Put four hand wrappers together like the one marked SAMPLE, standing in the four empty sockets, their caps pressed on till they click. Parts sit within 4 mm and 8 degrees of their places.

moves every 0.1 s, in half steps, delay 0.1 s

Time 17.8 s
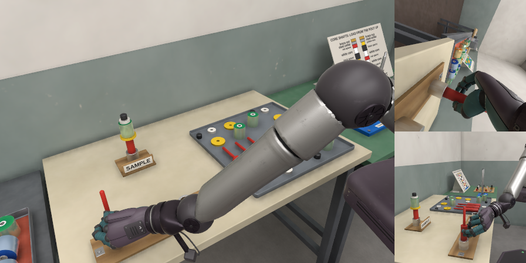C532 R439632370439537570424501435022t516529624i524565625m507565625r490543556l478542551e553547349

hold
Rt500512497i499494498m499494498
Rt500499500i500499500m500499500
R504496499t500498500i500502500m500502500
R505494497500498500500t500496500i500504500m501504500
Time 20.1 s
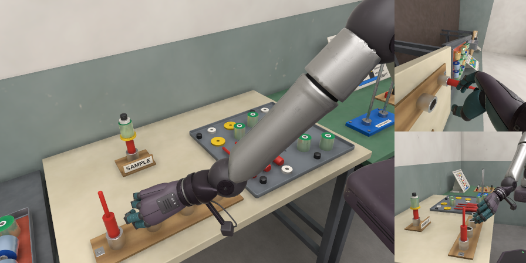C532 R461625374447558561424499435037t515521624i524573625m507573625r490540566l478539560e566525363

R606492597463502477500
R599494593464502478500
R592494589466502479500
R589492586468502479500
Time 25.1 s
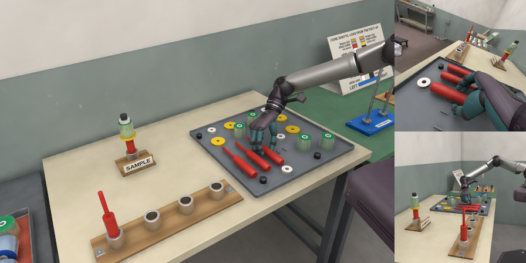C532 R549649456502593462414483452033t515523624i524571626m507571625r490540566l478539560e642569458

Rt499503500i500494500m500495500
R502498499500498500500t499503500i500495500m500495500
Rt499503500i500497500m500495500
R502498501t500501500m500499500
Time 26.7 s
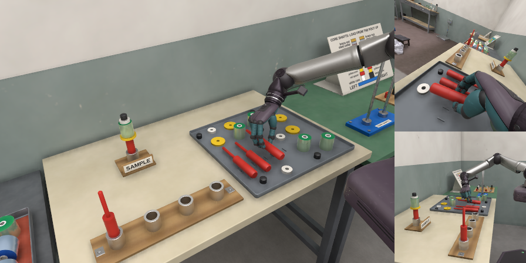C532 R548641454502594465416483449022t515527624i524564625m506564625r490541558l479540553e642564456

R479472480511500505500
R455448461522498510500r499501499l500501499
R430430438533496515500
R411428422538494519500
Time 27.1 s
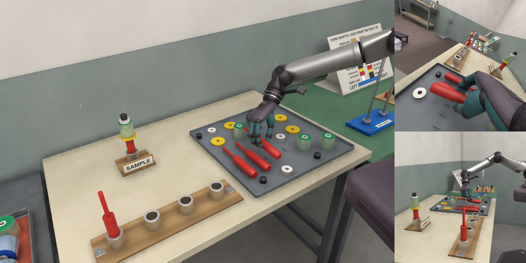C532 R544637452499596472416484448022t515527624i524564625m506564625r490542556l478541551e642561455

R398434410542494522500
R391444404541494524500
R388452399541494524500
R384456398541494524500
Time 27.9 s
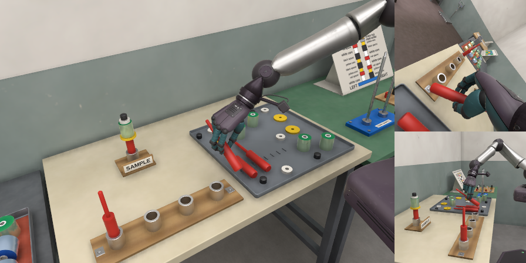C532 R509622425477596514423491437022t515527624i524564625m506564625r490542556l478541551e621537444

R386460399540494527500
R388458401538494529500
R393460407538494529500
R397462412534494526500
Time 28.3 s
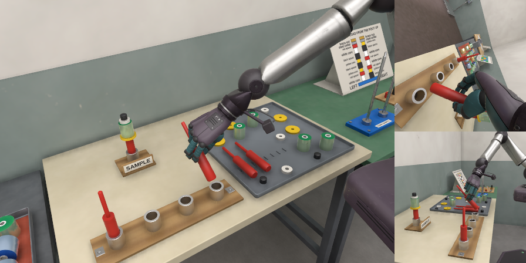C532 R491616410464588532426495433022t515527624i524564625m506564625r490542556l478541551e603524428

R403466416534494526500
R402466418533494525500
R404468418532494527500e418484337
R404472418532496527500e422500342
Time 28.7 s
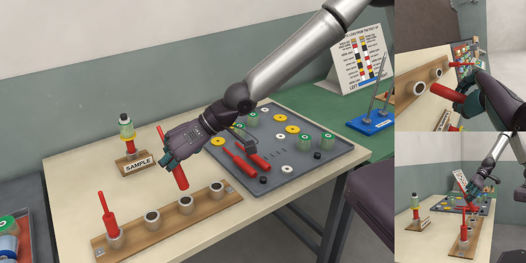C532 R475611397452576545429497429022t515527624i524564625m506564625r490542556l478541551e588516405

R411484424531496525500e427514354
R428502437525498521500
R447518452521498516500
R468528473
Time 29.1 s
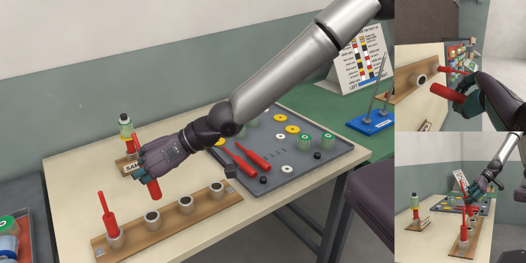C532 R461609386443562554431499427022t515527624i524564625m506564625r490542556l478541551e577517383

R485528486
R497522497
R501514498
R502510501
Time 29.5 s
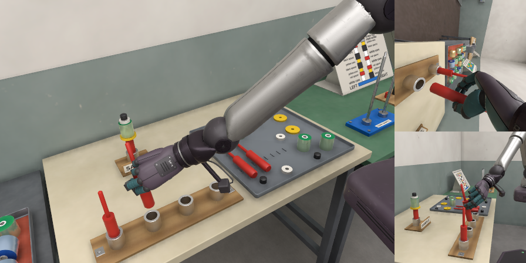C532 R458613384441558556431500427022t515527624i524564625m506564625r490542556l478541551e571520375

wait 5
R502498501
hold
hold
R503508503501500502500
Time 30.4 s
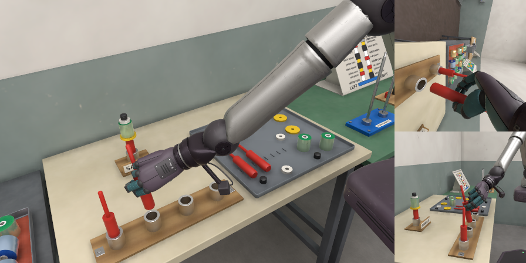C532 R458614384441558556431500427022t515527624i524564625m506564625r490542556l478541551e571521375

R503520503
R505534503503500503500
R504540501
R504538501
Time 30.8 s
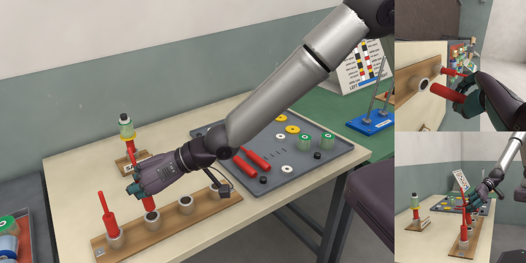C532 R458617384440557557431500427022t515527624i524564625m506564625r490542556l478541551e569522375

R502530501501500502500
R499524502503500505500t501524492r500501499
R500522500506500508500
R506522493513500514500
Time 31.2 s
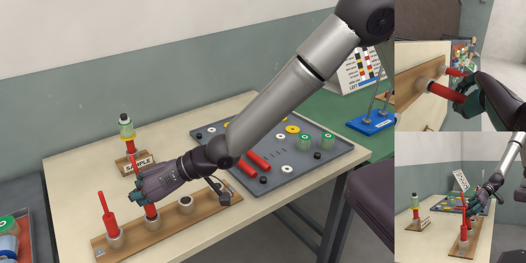C532 R458622385439555557431500427022t515527624i524564625m506564625r490543556l478541551e566525374

R514524485520500520500
R520534480521500522500
R519538484521500520500
R515542490515500514500
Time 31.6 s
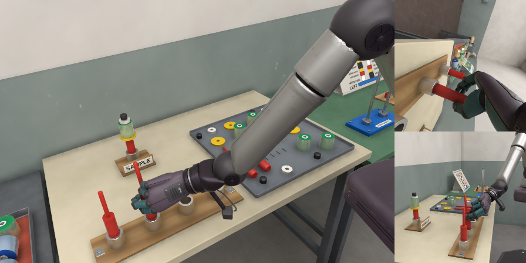C532 R459626383434544561432499427022t515527624i524564625m506564625r490543556l478541551e563528368

R509536496
R504528499
R502518499
R502510499
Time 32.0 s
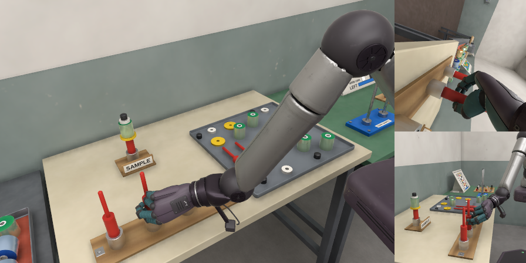C532 R460632382432538563432500427022t515527624i524564625m506564625r490543556l478541551e559533364

hold
hold
R502498501
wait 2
Rt501512497i499493498m500494498
Rt499500500i500499500m500499500
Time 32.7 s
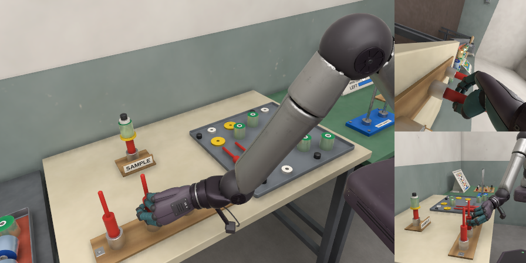C532 R460633382432538563432500427022t515527624i524564625m506564625r490543556l478541551e558534364

R504496499t500498500i500502500m500502500
R505496497t500497500i500504500m500504500
R513490491t500492500i500510500m500510500r500499502l500499502
R521484483i500509500m500509500r500498506l501497503
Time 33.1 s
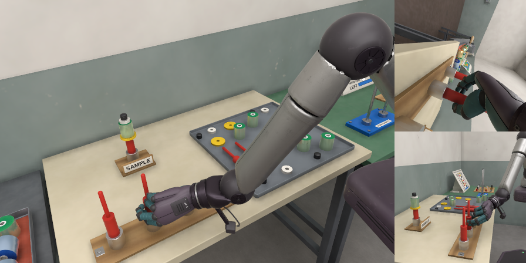C532 R461633382432538563432500427027t515524624i524566626m506566626r490543556l478541551e558534364

R534474474496504493500t500496500i500506500r500499504l501498505
R545466471492512485500i500501500m500501500r500498504
R563458475486518475500t500501500r500499505l500500502
R576456485482524468500l500500502
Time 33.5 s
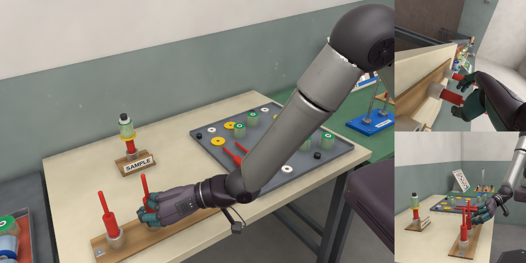C532 R465630379435540564430501428042t515518624i524575626m506575626r490541561l479539556e562530362

R585460508479526463500r500501503
R588468528475526460500r500500502l500500502
R584478550474526460500r500500501
R578486564472524459500l501500502
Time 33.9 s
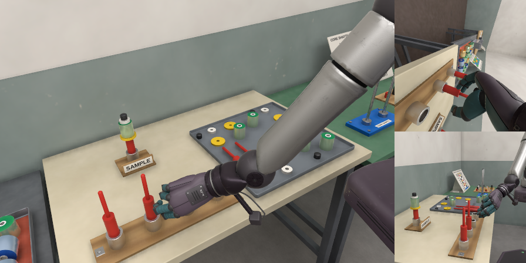C532 R477624379452557567422507437040t515519624i524574626m506574626r490540565l478539558e575519359

R570494577472522459500
R566498586472520459500
R560502591469518461500
R560504593465516462500
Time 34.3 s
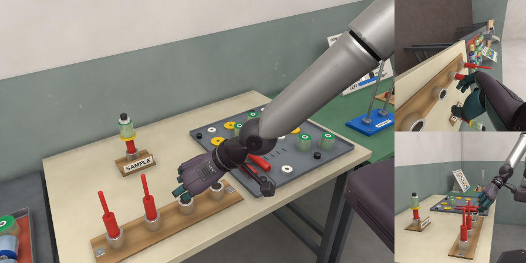C532 R489624389474575561418516445040t515519624i524574626m506574626r490540566l479539559e582513364

R557504594462514463500
R557504594459512466500e499500581
R557504594456510470500
R557506594453510473500
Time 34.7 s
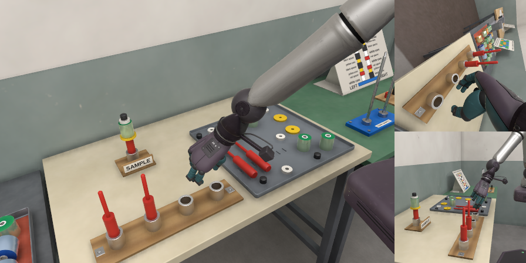C532 R499625403495588547417523448040t515519624i524574626m506574626r490540566l479539560e584512376

R557506594452508477500
R557508594449508480500
R559508595448508484500
R559510595447510488500
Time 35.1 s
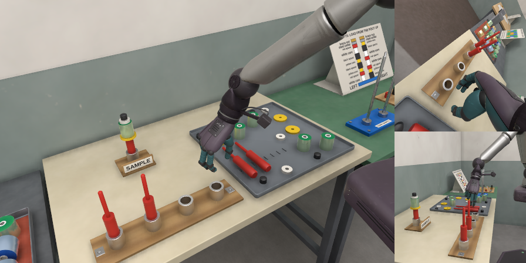C532 R508627417509597524418521447040t515519624i524574626m506574626r490540566l479539560e583514389

R561512595448512492500
R559516595448512494500
R557522588452512495500e489560601
R553526581455512496500e489564594
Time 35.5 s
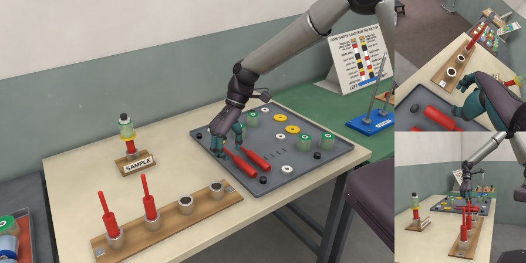C532 R517629431516599496416511447040t515519624i524574626m506574626r490540566l479539560e581520405

R543534563463510498500
R531540546471508499500
R518540526
R510536511
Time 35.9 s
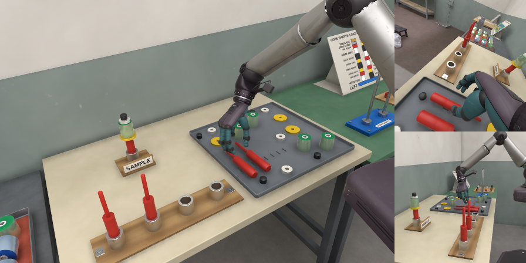C532 R524634441517595474413501450040t515519624i524574626m506574626r490540566l479539560e580529419

R505528503498502499500
R504520499
hold
hold
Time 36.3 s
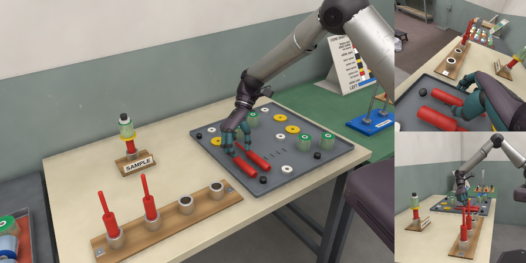C532 R525639443517594470413500451040t515519624i524574626m506574626r490540566l479539560e579533422

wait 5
R501498496
hold
hold
R501508498
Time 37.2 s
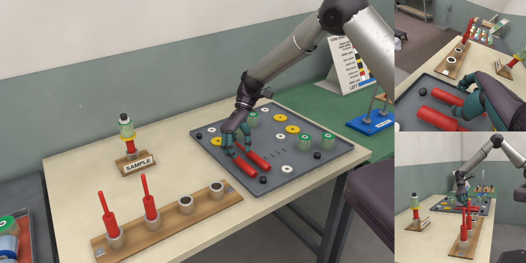C532 R525639442517594470413500451040t515519624i524574626m506574626r490540566l479539560e579533422

R501518498
R501532498
R499540498
R501540498
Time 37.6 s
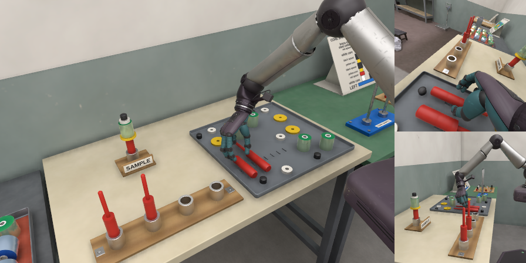C532 R524643442517594470413500451040t515519624i524574626m506574626r490540566l479539560e578535423

R501534498
R502526499
R502516499
hold
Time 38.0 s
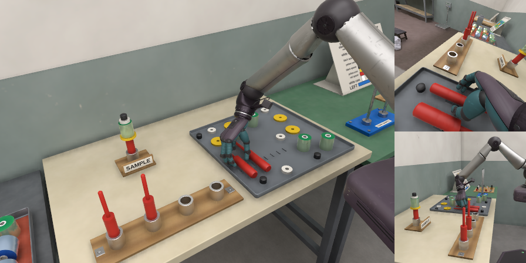C532 R524648442517594470413500451040t515519624i524574626m506574626r490540566l479539560e577538425

hold
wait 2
R502500499t500506500i500494500m500494500
hold
R502500501500498500500i500494500m500494500
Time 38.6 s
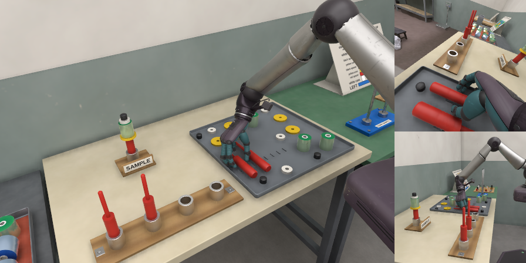C532 R524649442517594470413500451038t515520625i524573626m506573626r490540566l479539560e577539426

Rt500505500i500494500m500494500
Rt500504500i500494500m500494500
R502498501500498500500t500505500i500493500m500494500
Rt500505499i499497499m500497499
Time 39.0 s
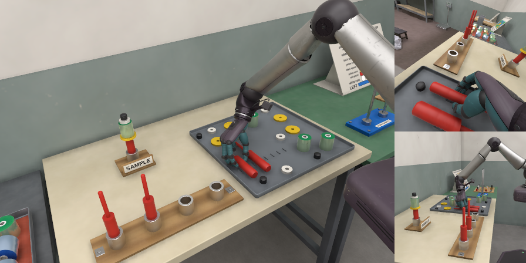C532 R524649442517594470413500451025t515525625i524566626m506565626r490540566l479539560e576539426

R502498499500498500500t501515496i499493498m499494497r500500498l500500498
R502492499t502524492i498490496m499491495r500500497e495498495
R503482497t502522493l501500497e498492491
R498468493503500503500t502517495i499491497m500492497r500500497e503478482
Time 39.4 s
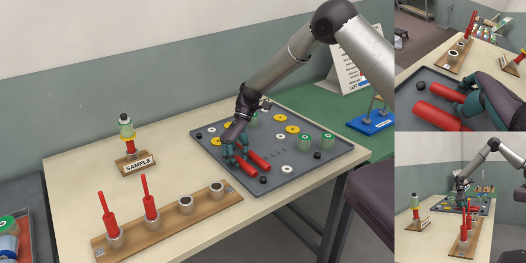C532 R524649442517594470413500450022t515527624i524564626m506564625r490540564l479539558e576539426

R493458486509500506500r500500497l501501497e509466473
R482446474518500511500
R473438462527498516500r500500497l500500498
R462432448536498520500l500500498
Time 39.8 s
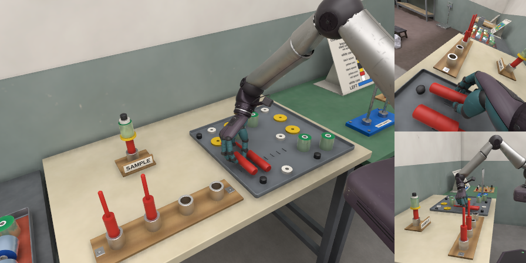C532 R523644441515595474413500450022t515527624i524564626m506564625r490540561l479540555e577534422

R455428438541498524500r500501497l500500498
R450428431545500527500
R449428428545500527500l500501498
R447432428545500527500
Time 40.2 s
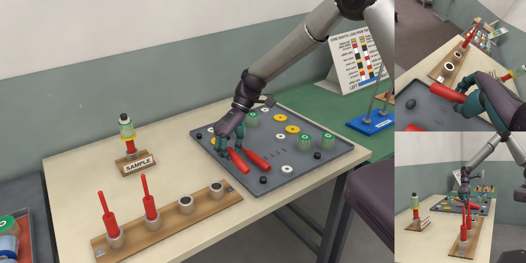C532 R516634434504600494414500449022t515527624i524564626m506564625r490541558l479540553e583522410

R445434427545498527500i498491497r499501499
R443438427547498527500
R441438426547498527500r500501499l500501500
R439438426547500527500e530470442
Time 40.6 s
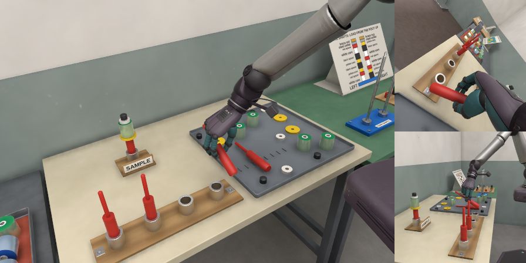C532 R506624423489598517414500449022t515527624i524564625m506564625r490541557l479541551e590513398

R441438426545500527500t503518495r500501499e527476453
R445444429543500526500e523484477
R451452435539498523500t502517495r499501499
R454458440538498521500
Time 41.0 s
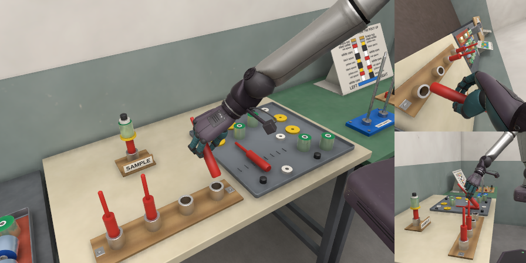C532 R496614413476588540414500449022t515527624i524565625m506564625r490542556l478542551e594509391

R451460437537500523500
R443464433539500525500
R440474432538500527500
R446494438537498524500
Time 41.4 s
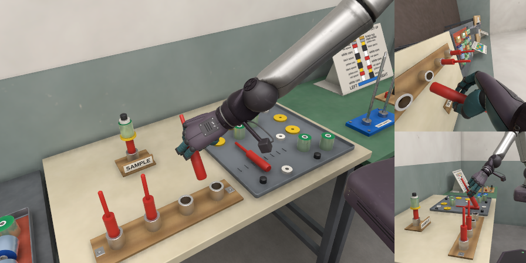C532 R488608404467575557414501448022t515527624i524565625m506564625r489543556l478542551e595510397

R462516455530498520500
R479532471521498514500
R492536485512500509500
R498532493
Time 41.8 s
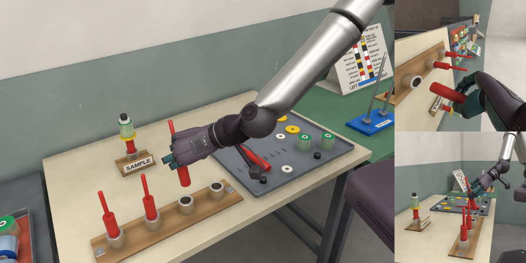C532 R480609397459560568415500448022t515527624i524565625m506564625r489543556l478542551e586515400

R501524496
R502516499
R502510499
hold
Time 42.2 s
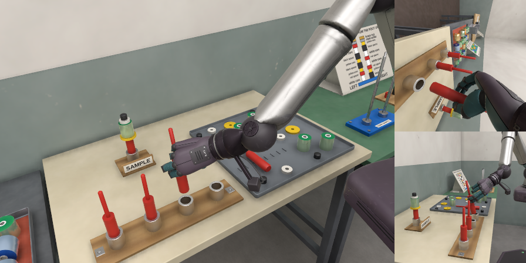C532 R480613396457558570415500448022t515527624i524565625m506564625r489543556l478542551e582518402

hold
R502500501
hold
hold
hold
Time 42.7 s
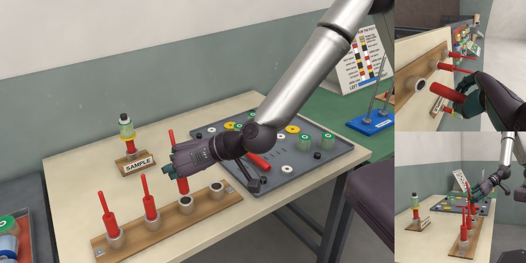C532 R480614396457558570415500448022t515527624i524565625m506564625r489543556l478542551e581519402

R502508501502500501500
R503520503504500501500e484518514
R503532503
R503540503504500501500
R501538502
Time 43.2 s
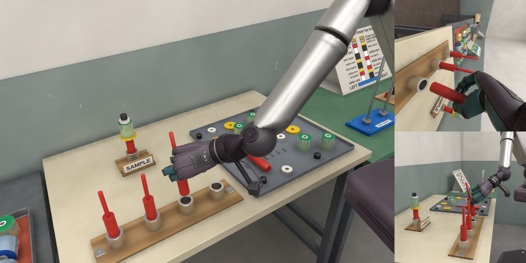C532 R480616397457557571415500448022t515527624i524565625m506564625r489543556l478542551e580520404

R501532502504500501500
R501526502505500503500
R502520499509500505500
R506522491516500509500
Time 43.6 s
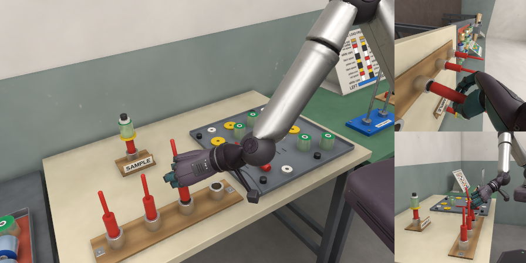C532 R480622397457555572415501448022t515527624i524565625m506564625r489543556l478542551e576524406

R511524482523500514500
R514534477527500516500
R514540477525500515500t500517495m500493497
R511540482518498511500
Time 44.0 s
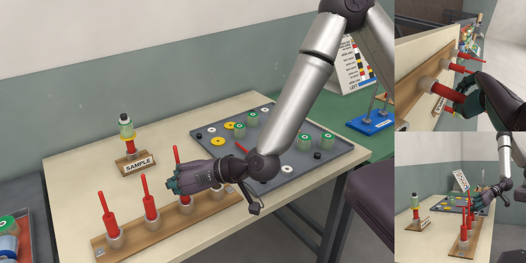C532 R481625396454545577414501448022t515527624i524564625m506564625r489543556l478542551e570529405

R509536490e464540503
R505526495
R504518499
hold
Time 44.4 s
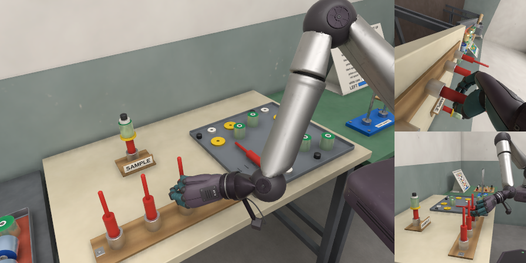C532 R482631394452537579415501448022t514527624i524564625m507564625r489543556l478542551e564535404

Rt501517495
R502500499
Rt502519494i499490497m499491497
Rt502518495i499491498m499492497
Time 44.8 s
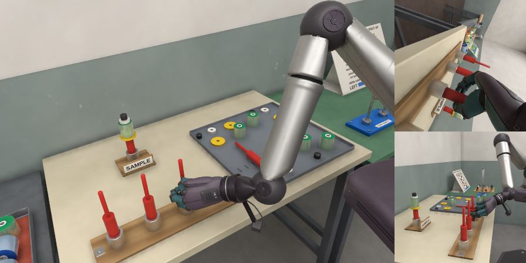C532 R482632394452537579415501448022t515527624i524564625m507564625r489543556l478542551e563536405

Rt501517495
Rt501513497i499493498m500494498
Rt500504499i500498499m500498499
Rt500499500i500501500m500501500
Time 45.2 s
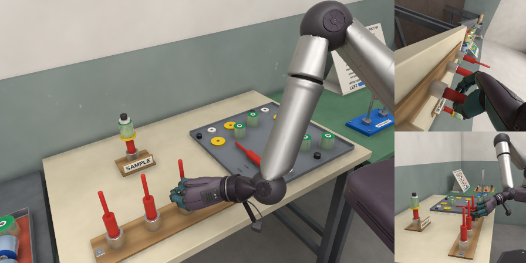C532 R482632394452537579415501448023t515527624i524565626m506564625r489543556l478542551e563536404

R502496499t500497500i500503500m500503500
R505494497t500495500i500505500m500505500
R509488488t500492500i500509500m500510500r500498504l501498502
R516482479498500499500t500495500i500507500m500507500r500499504l501497503
